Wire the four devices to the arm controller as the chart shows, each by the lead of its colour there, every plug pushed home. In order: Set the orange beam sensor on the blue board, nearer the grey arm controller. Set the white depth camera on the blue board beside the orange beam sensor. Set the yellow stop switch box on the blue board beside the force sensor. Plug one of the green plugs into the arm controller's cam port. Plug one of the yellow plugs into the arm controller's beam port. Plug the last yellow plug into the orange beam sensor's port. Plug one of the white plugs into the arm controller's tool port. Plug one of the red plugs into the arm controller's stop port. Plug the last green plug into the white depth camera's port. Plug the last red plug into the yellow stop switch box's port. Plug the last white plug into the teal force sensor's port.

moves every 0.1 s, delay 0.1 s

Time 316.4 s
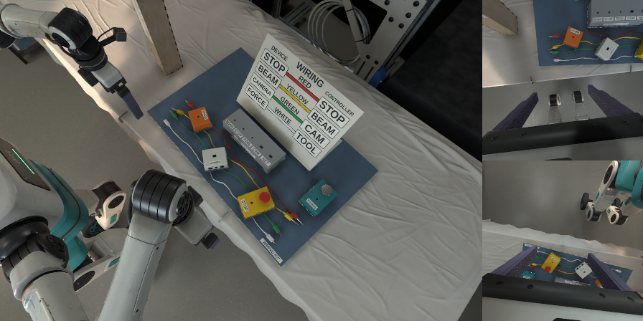C569 R475659270502600497428504569128e447621206 L416672360500600501573501432128e350626387

hold
R500497500 L500497500
R500490500e500491500 L500490500e500491500
R500482500e500482500 L500482500e500482500
R500477500e500477500 L500477500e500478500
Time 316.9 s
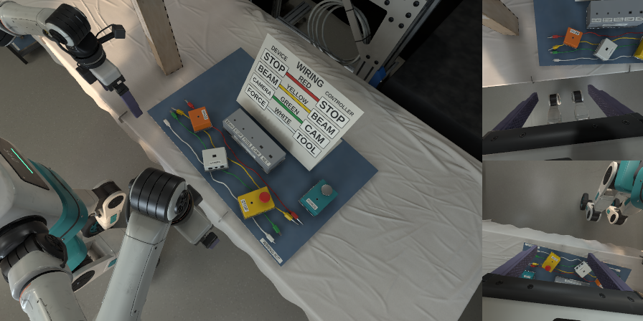C569 R475656270502600497428504569128e447619207 L416669360500600501573501432128e350624387

R500476500e499477501 L500476500e500477499
R500478500e499478501 L500478500e500479499
R500483500e500482499 L500483500e500482501
R500491500e502489498 L500491500e500488502
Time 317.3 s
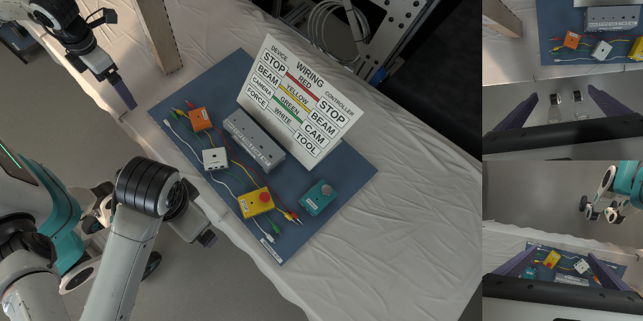C569 R475646270502600497428504569128e447609207 L416659360500600501573501432128e350614386

hold
hold
hold
L500499500
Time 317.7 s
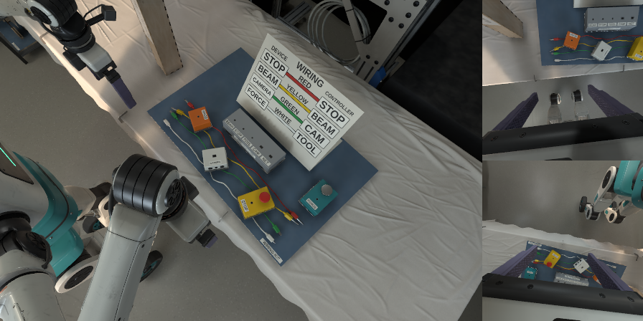C569 R475645270502600497428504569128e448606206 L416658360500600501573501432128e350612387

hold
B506500505
B520500515
B535501526
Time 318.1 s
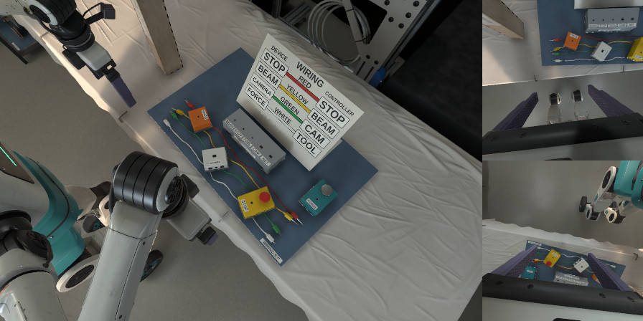C569 R476644272502600497427504568128e448606208 L416657362500600501574501433128e350612388

B546501534
R501501503 L500501503 B549502536
B543501531
L499500499 B530501522
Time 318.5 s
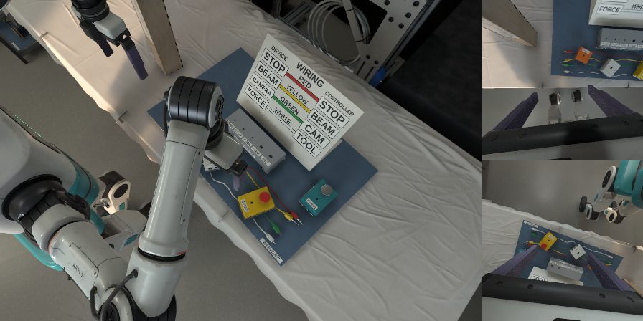C569 R490645303502600497421504561128e467606232 L420658385500600501581501441128e351611402

B513500510
R499499496
L499498497
hold
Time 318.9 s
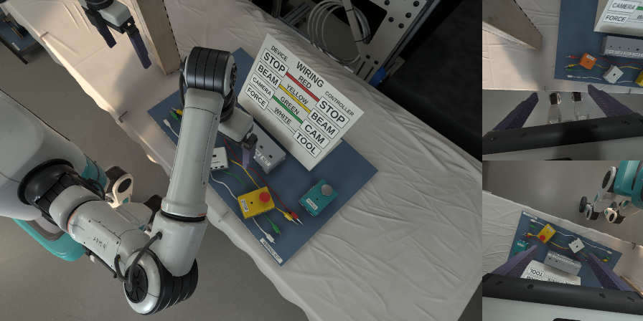C569 R492645310502600497419504558128e474606244 L421658391500600501582501443128e352612409

hold
R500500501
hold
hold
hold
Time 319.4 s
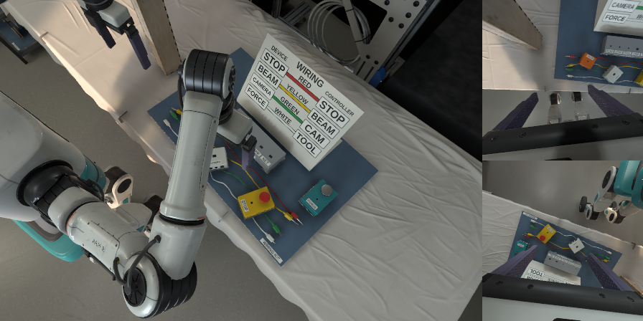C569 R492645310502600497419504559128e474606243 L421658391500600501582501443128e352612408

R500506500500506500500 L485500508501500499500e481492507
R500512500500512500500 L470500517503500498500e463490514
R499515500500515500500e498501495 L459499523504500497500e454496518
R500517500500518500500e496499494 L454499526504500497500e450502518
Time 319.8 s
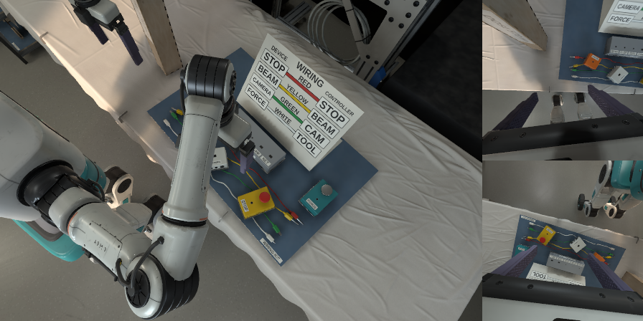C569 R492648310502600497427504568128e474608242 L412658396502600504582501443128e344609412

R501518500500519500500e497500495 L452500527504500498500e447505515
R500518499500519500500e495498495 L452500528504500498500
R500518499500518500500e496498495 L454500527504500498500
R500517500500518500500 L454499526504500498500
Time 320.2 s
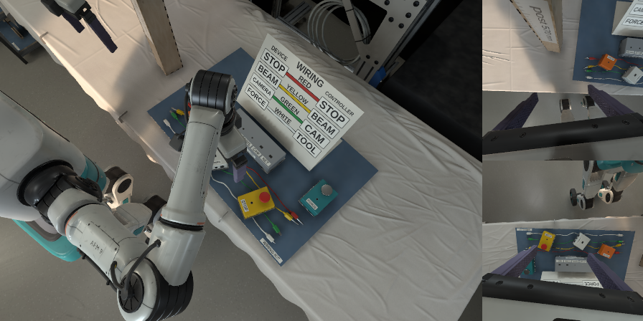C569 R493656310501600496449504586128e472607240 L392658408507599510582500443128e320611419

R501518500500519500500 L454500526504500498500
R501519500500519500500 L453501526504500498500
R500518500500519500500 L455500525504500498500
R500518499500519499500 L456500525505500498500
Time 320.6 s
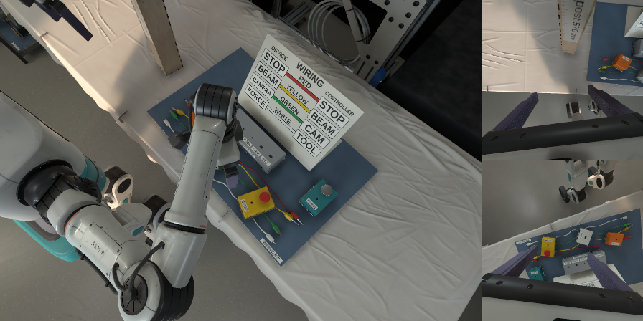C569 R493664310499600496476504597128e472609239 L371658420512598517582500443128e297617419

R500518499500518500500 L455499525505499498500
R500517500500518500500 L454498525504499498500
R500515501500516500500 L459498522503500498500
R500513501500513500500 L468498518503500499500
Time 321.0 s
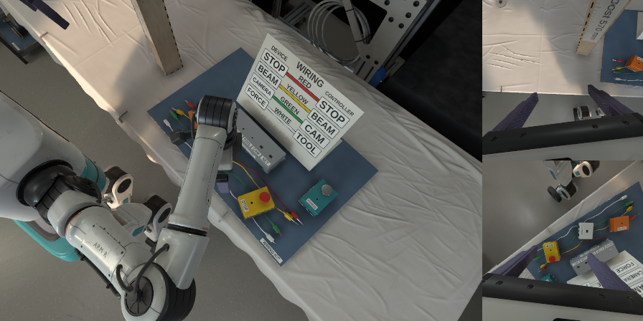C569 R493672309499600496504504600128e473611237 L352657431516596523582500443128e277625413

R500508500500507500500 L483499510
R501503500500502500500 L495500503
hold
hold
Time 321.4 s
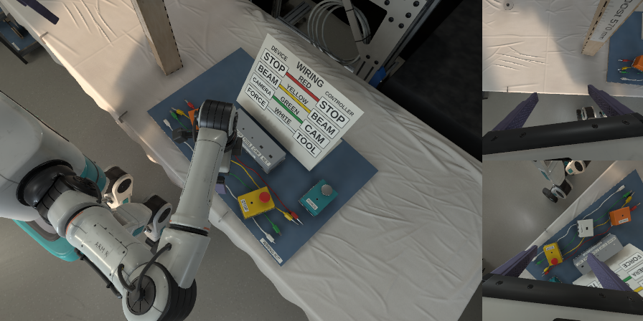C569 R493675309498600496513504599128e473611237 L345657434517595525582500443128e269628409

hold
R499500500500501500500
R499502500501504501500
R499504501503507503500
R498506502504510504500e503516494
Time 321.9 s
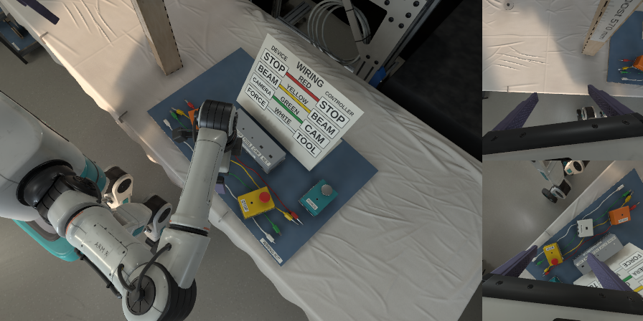C569 R492675310498600497516503599128e473612237 L345657434516595525582501443128e269628409

R497509504504512505500e505521495
R495512507505515507500e506525496
R492513510505518509500e506529497
R490515514505519511500e508533501 Le498497498
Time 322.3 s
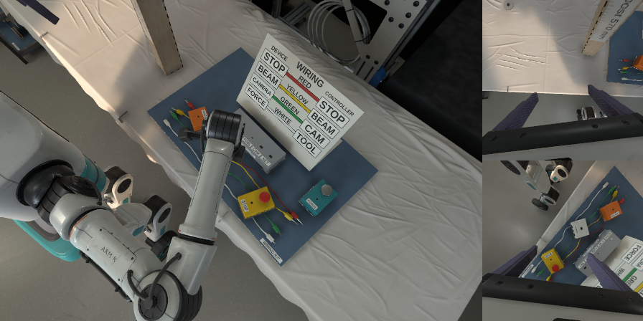C569 R491679311490599505534499594128e475621235 L345657434516595525582501443128e269628409

R488517519504519513500e510536505
R487518525503519513500
R485521531501518514500e514540518 L500500500e502501500
R483523537499517514500e515539527 Le498499499
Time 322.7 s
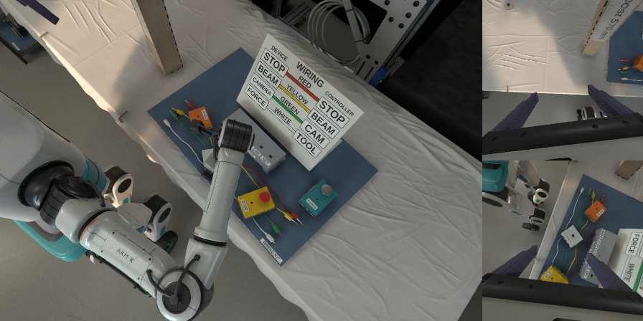C569 R486687320475595517560502580128e479636237 L345657434516595525582501443128e269628409

R480525546497516513500e516537537
R479527547495514510500e514531541
R479526546493512507500e512523544
R479525545492510504500e510517548
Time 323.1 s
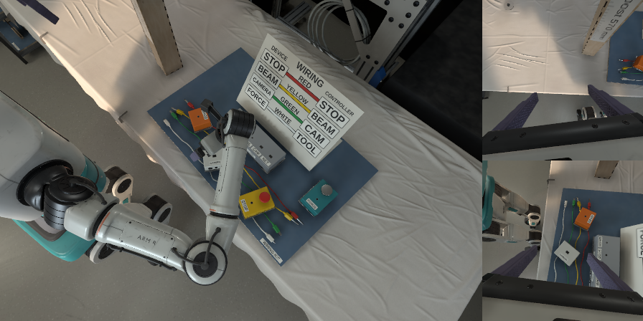C569 R478697338461590520575518563128e486652252 L345657434516595525582501443128e269627409

R479522544491508500500e507510550
R479520542491507497500e505503550
R480517539492507494500e502497549
R484514535492506492500e499492547
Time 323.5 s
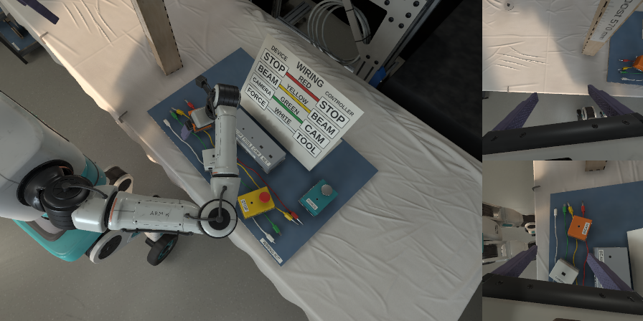C569 R468707357462591512582528549128e489657275 L345657434516595525582501443128e269627409

R488511531493505490500e497488544
R491509527494505489500e496486540
R495506523496505488500e495485534
R499503520497504488500e494484529
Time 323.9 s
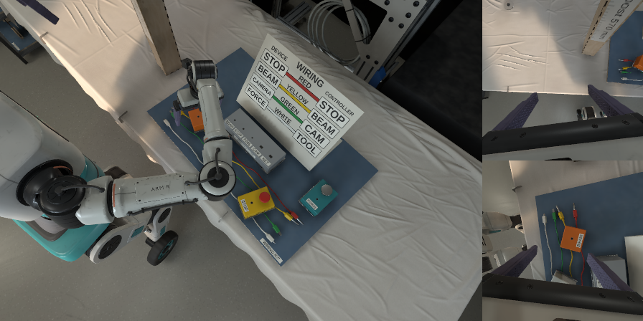C569 R463713372475597503590521539128e488652295 L345657434516595525582501443128e269627409

R500501517498504489500e493485525
R501500513499503491500e494488519
R502499509499502493500e495490514
R502499506500501496500e497494508
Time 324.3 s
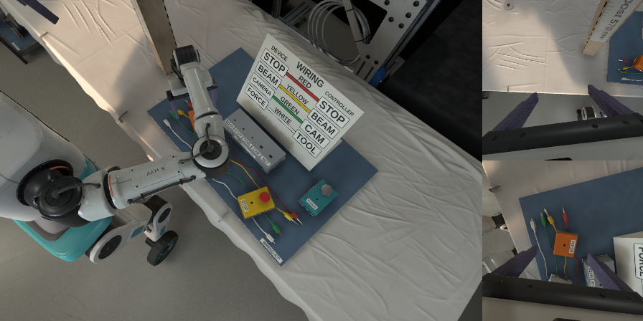C569 R462713379492600500594508533128e485646307 L345657434516595525582501443128e269627409

R501499503500501498500
hold
hold
hold
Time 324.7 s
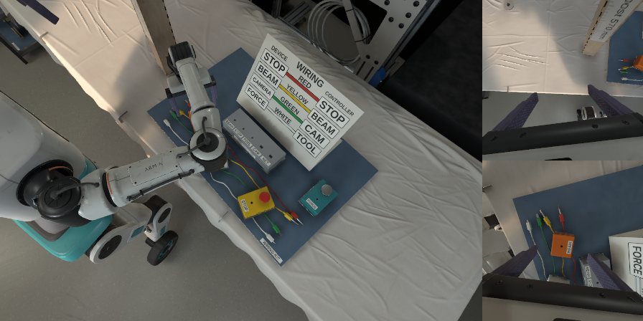C569 R463713381496600499595504531128e485644309 L345657434516595525582501443128e269627409

R499519500501499500464
R498537500
R498538499
R500529499
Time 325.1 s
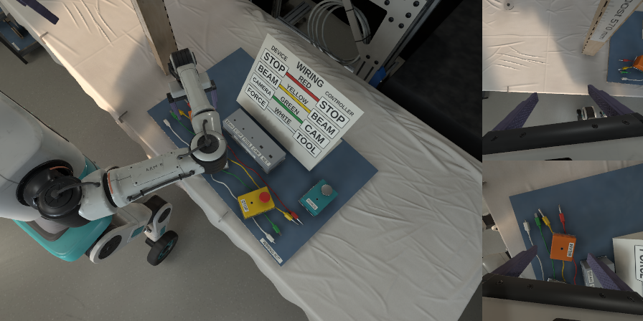C569 R463721381496600500595504532128e484648309 L345657434516595525582501443128e269627409

R501525499
R500524499
R500518500
R500512501
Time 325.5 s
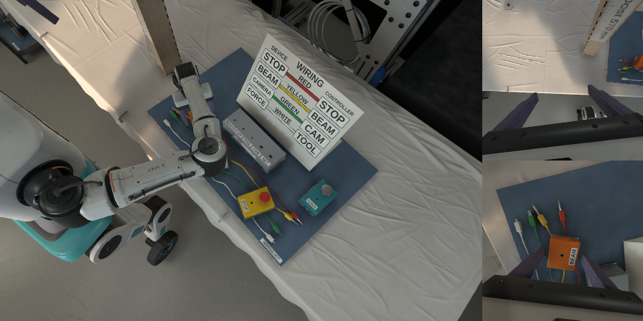C569 R463733380496600500595504532092e483653309 L345657434516595525582501443128e269627409

R501506501
hold
hold
R500499500500500500460
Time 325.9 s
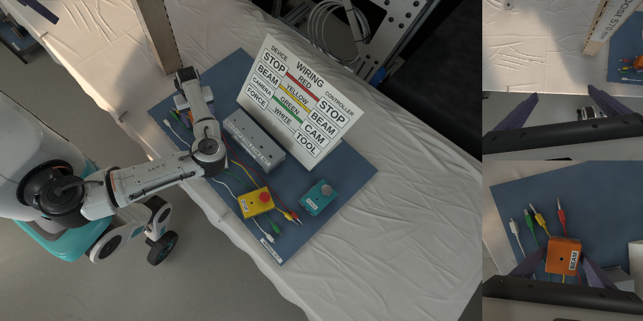C569 R463737381496600500595504532092e483655310 L345657434516595525582501443128e269627409

R500500500500500500460
R500500500500500500460
hold
R500500500500500500460
R499500500500500500460
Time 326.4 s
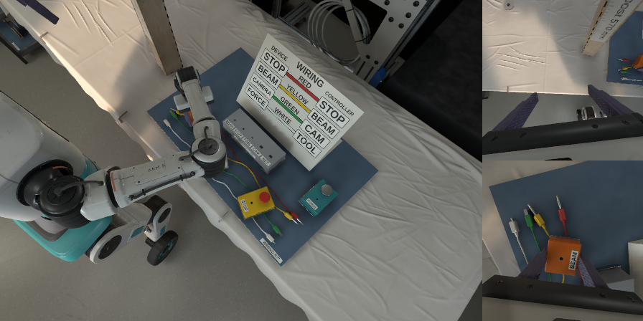C569 R463737381496600500595503532070e483655310 L345657434516595525582501443128e269627409

R499499500500500500490
R499496500500500500490
R499491500500500500490
R499482501
